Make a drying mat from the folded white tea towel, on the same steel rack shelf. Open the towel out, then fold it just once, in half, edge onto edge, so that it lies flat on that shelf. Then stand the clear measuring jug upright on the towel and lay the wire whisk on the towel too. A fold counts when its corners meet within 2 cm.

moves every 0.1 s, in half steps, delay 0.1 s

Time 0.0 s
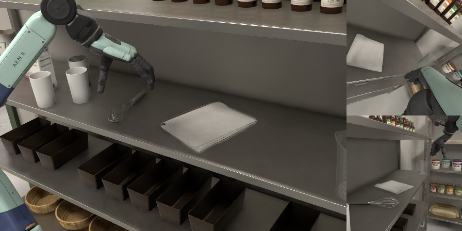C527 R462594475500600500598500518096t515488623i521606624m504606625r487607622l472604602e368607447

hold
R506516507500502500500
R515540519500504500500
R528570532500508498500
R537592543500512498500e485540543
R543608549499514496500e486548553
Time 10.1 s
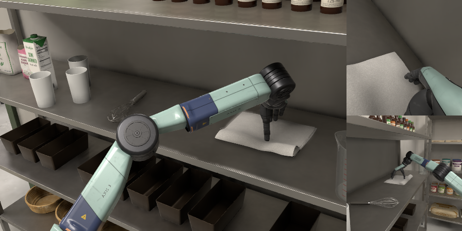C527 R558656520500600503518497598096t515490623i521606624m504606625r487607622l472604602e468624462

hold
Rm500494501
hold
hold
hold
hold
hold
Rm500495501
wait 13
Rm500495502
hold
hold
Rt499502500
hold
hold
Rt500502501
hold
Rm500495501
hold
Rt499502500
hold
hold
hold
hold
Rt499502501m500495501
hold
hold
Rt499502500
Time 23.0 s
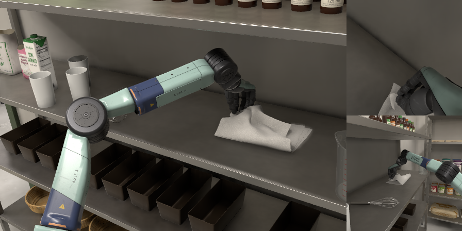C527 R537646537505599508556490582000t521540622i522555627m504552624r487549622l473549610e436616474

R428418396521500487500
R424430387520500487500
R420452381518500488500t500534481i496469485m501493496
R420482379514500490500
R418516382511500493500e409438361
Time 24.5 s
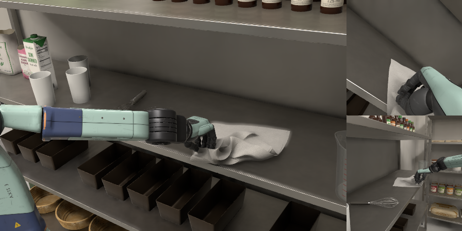C527 R505651491519594528553467578000t521541622i522556627m505553624r487548622l473549610e395588427

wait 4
Rt499529485i497472488m500495497r500501500l499502500
Rt497511495i499489496m499505500r500508500l498510501
Rt495489501i499508499m499514501r499519500l499520501
Rt495481502i499514499m500514501r500520501l500522500
Rt494477502i499519499m500515501r501513499l501514499
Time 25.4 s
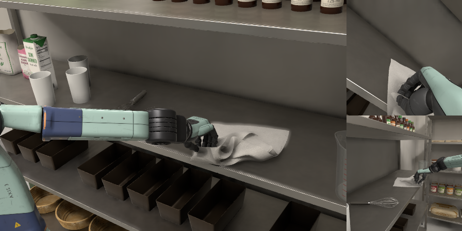C527 R505651491519594527553467578005t518539622i521558626m504561625r487560622l471563611e395588427

Rt498486502i500512499r501508499l502506499
Rt499495500i500504499m500504500l501503499
hold
Rt500501500i500499500
hold
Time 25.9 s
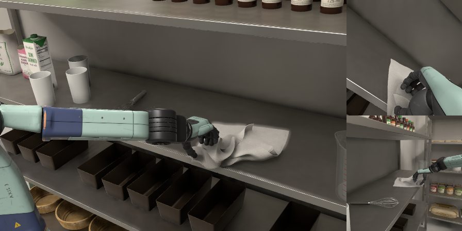C527 R505651491519594527553467578036t515521624i521573625m504572625r488572621l473574609e395588427

hold
hold
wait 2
R500470502t500494500i500506500m500506500r500506500l500506500
R505442505500504500500t500482500i500518500m500518500r500518500l500518499
R520428522495514505500t500471500i500528500m500525501r500523502l499526495e486518553
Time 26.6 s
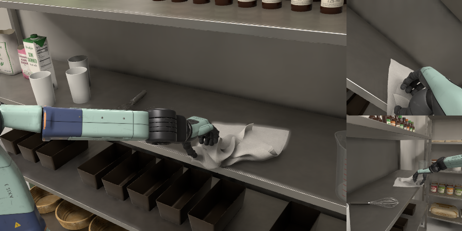C527 R505651491518594527553467578037t515521624i521573625m504573625r488573621l473575609e394588427

R538436538490528509500t501474499i500526499m500527500r500527500l500522493e496530585
R554456553486538511500t500482498m500519500r500519499l500512494e510542619
R561474559485544514500i500506498m500510499l500505497e521556639
R566490560487546513500t500497499e530566645
R566502560489548515500
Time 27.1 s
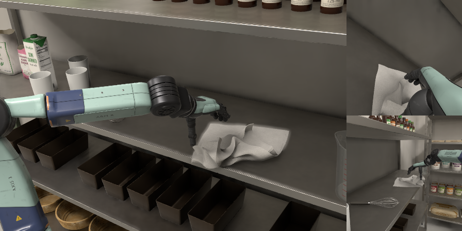C527 R511639497517597519567475569096t515489623i521604625m504606626r487606622l473602604e394594443

R567510558493550514500
R567514556495550512500
R566516554496550511500
R564518555496550511500
R564516555497550513500
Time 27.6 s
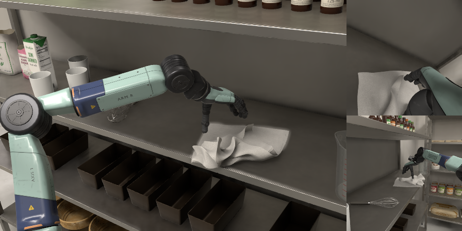C527 R524640508512599508588485545096t515488623i521601626m504606625r487607621l473602604e403609469

R564516555495548514500
R564516553495548512500
R561516549495546512500
R553514541496540509500
R543512533498532509500
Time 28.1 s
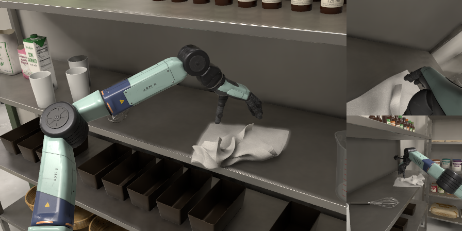C527 R536643518505600502599494514096t515488623i521601626m504607625r487607621l473602604e420624483

R527508520499520504500
hold
hold
hold
hold
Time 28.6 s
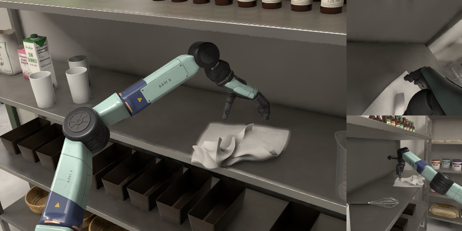C527 R542645522502600500600498500096t515488623i521601626m504607625r487607621l473602604e431629484

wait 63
R502518500
R504536499500500502500
R504548499
R504548499
R501544498
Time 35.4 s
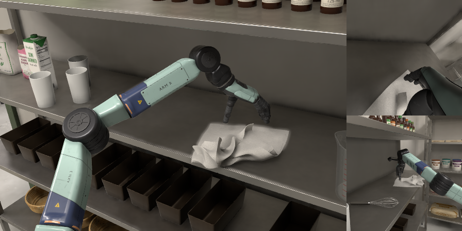C527 R542649522501600500600499500096t515488623i521601626m504607625r487607621l473602604e430630485

R502536500
R500526500
hold
hold
hold
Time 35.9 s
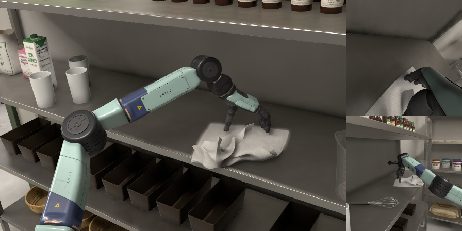C527 R542655522501600500600499500096t515488623i521601626m504607625r487607621l473602604e428632487

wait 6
R500504500
R500510500500502500500
R500516500
R500518500
R500518500i500505498
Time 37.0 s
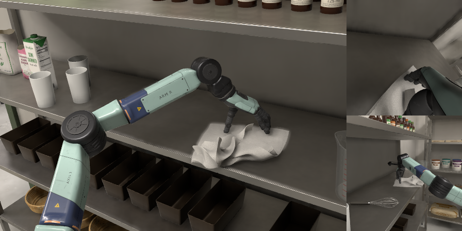C527 R542657522502600500600498499096t515488623i521601626m504607625r487607621l473602604e428633487

Ri501506498
R500514500i501507498
Ri501507498m500499501
R500514500
Rt500501500i500499500
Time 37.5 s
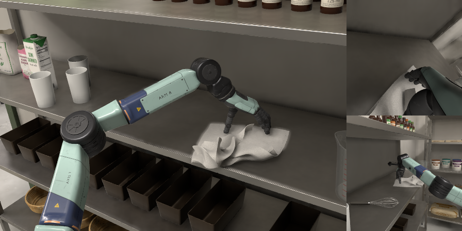C527 R542657522502600500600498499096t515487623i522608623m504607625r487607621l473602604e428633487

hold
Rm499498501
Ri500502499
Rt500502501i500503499
Ri500504499
R493514481499504502500m499498502
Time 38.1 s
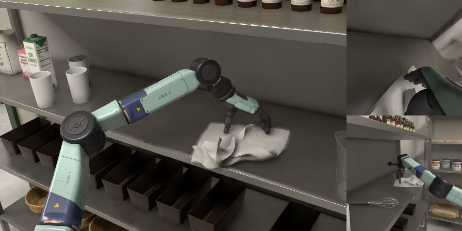C527 R543657522502600500600498499096t515487623i521603625m504607625r487607621l473602603e427633488

R485512452499510502500t500502500
R473512422499516502500t500502500i499500500
R466512401500520502500t499502500i500499500m499496501
R462512392500524502500m499495501
R461512386500524502500t498502500m499494501
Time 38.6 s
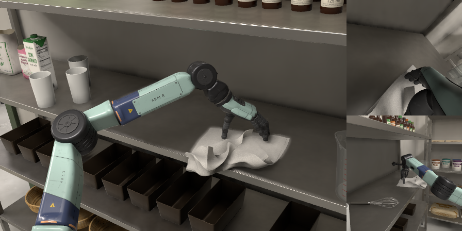C527 R539657511502600500600498491096t517488623i521605624m504609625r487607621l472602603e422632487

R460510384499524502500t498503500
R461510386499524502500t498503500m499494501
R465510395499522502500t498503500
R468510409499520502500
R478512433499514502500t498502501
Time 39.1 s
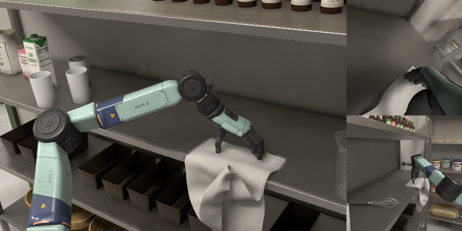C527 R532657490502600500597498476096t516491623i521606624m504606625r487607621l472603603e411629486

hold
R494510483
Rt498502500m499497501
hold
Rm499498501
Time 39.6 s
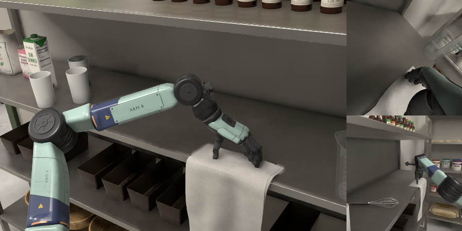C527 R530657484502600499596498472096t515491623i521606624m504605625r487607621l472603603e408629486

hold
hold
hold
Rm499498501
Rt499502501
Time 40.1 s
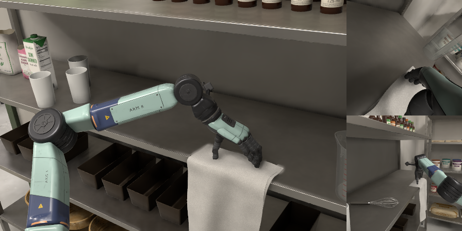C527 R530657484502600499596498472096t515491623i521606624m504606625r487607621l472603603e408629486

hold
hold
Rt499501500
Rm500499501
hold
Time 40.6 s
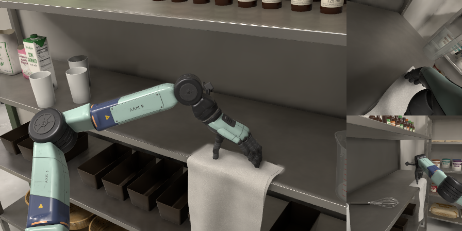C527 R530657484502600499596498472096t515491623i521606624m504606625r487607621l472603603e408629486

hold
hold
hold
Rm500499500
hold
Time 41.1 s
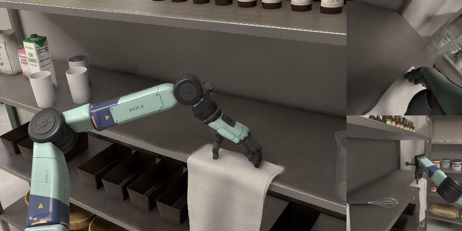C527 R530657484502600499596497471096t515491623i521606624m504606626r487607621l472603603e408629486

R501510504
R516510525
R533510554
R550512581500500502500
R561512599t502502501
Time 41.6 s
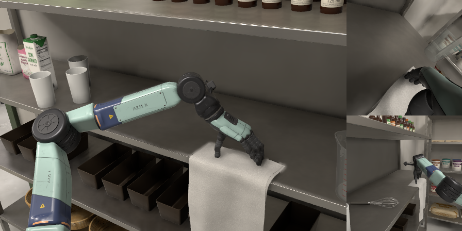C527 R532657488502600499596498471096t513491623i521606624m503606625r487607621l472603603e410629486

R567512607t504502501
R570512611502500501500t505502501m502499501
R570512611t506502501m502499501
R568512613m503499501
R568512613t506502501
